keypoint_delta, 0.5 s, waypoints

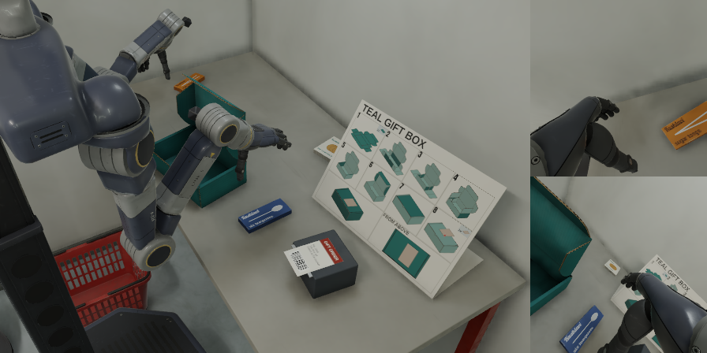R -17 773 943, 9 99 11, 63 -14 76, 96, tips 15 -20 119, 21 113 119, 4 114 121, -12 115 117, -28 112 97. L -375 873 1547, 0 100 0, 81 0 -58, 90, tips 15 6 124, 21 -100 125, 4 -99 125, -12 -100 122, -28 -99 105. Base. Camera 1774, 0 66 75, 100 0 0

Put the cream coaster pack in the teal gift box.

R500500499i500500500m500500500r500500500l500500500 L500500499496500504504500499t500500500i500501500m500500500r500500500l500500500 B605482500
